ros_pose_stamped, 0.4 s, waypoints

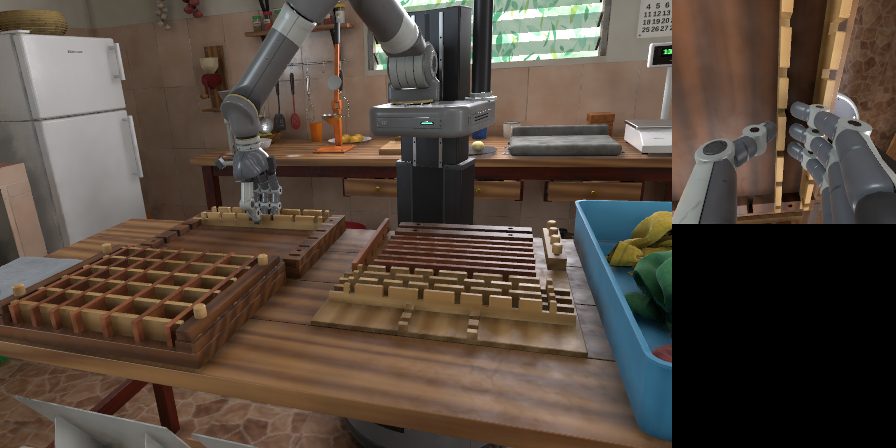R 459 -254 69, -10 -2 -100, -96 -27 10, 15, tips 0 -22 175, 30 17 178, 0 17 178, -30 17 178. Base. Camera 1355 626 418, -78 -55 -30, -56 82 -6
pose: {position: {x: 0.4593, y: -0.2541, z: 0.0687}, orientation: {x: 0.795, y: -0.605, z: -0.032, w: 0.037}}
gripper: {position: 0.0153}
thumb: {thumb_x: 0.0000, thumb_y: -0.0216, thumb_z: 0.1754}
index: {index_x: 0.0303, index_y: 0.0168, index_z: 0.1781}
middle: {middle_x: 0.0000, middle_y: 0.0170, middle_z: 0.1780}
ring: {ring_x: -0.0303, ring_y: 0.0167, ring_z: 0.1784}
base: {forward: 0.0000, left: 0.0000, turn_left: 0.000}

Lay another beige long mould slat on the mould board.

pose: {position: {x: 0.4688, y: -0.2263, z: 0.1139}, orientation: {x: 0.795, y: -0.605, z: -0.032, w: 0.032}}
gripper: {position: 0.0146}
thumb: {thumb_x: 0.0000, thumb_y: -0.0203, thumb_z: 0.1754}
index: {index_x: 0.0303, index_y: 0.0177, index_z: 0.1781}
middle: {middle_x: 0.0000, middle_y: 0.0180, middle_z: 0.1780}
ring: {ring_x: -0.0303, ring_y: 0.0174, ring_z: 0.1784}
base: {forward: 0.0001, left: 0.0000, turn_left: 0.000}
